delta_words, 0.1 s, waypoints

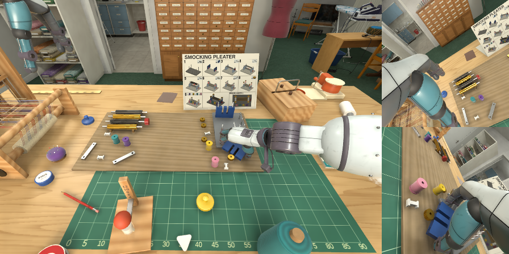R 187 544 485, 7 93 37, -79 -17 58, 87, tips 20 4 153, 33 112 155, 9 111 154. L -360 150 451, 0 100 0, 0 0 -100, 119, tips 21 14 152, 30 -130 154, 6 -130 154. Base. Head 0 41. Camera 583, 0 66 75, 100 0 0

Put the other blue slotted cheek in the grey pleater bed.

R up 1 near 1 tipaway 0 close 15t503531498i499484500m499484498 L away 1 tipaway 0 B500500500 E500501
